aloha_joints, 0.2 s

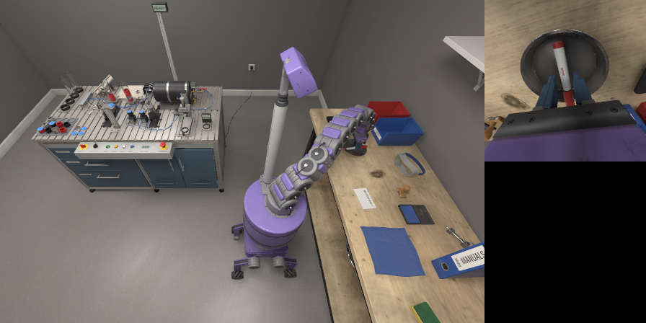R joints -19 17 -14 12 10 22 42, 572 381 48, 18 -1 -98, 4 100 -1, 32. Torso joints 32. Base. Camera -200 -539 1094, 2 61 -79, 100 -3 1
[-0.333, 0.302, -0.250, 0.217, 0.176, 0.392, 0.742, 0.34, 0.032, 0.000, 0.000, 0.000]

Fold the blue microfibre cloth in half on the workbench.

[-0.332, 0.296, -0.245, 0.206, 0.175, 0.413, 0.738, 0.34, 0.032, 0.000, 0.000, 0.000]
